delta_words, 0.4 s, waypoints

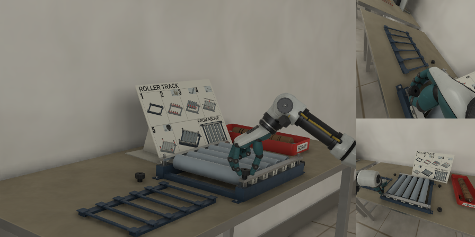R 218 443 1511, 0 100 -1, -100 0 3, 22, tips 14 28 124, 25 64 126, 5 66 125, -10 43 56, -22 42 51. Base. Camera 532, 1 19 98, 100 -5 0

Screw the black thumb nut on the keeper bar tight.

R right 0 cw 29 close 14t506540481i495477491m500481491r500500500l501498501 B500500500
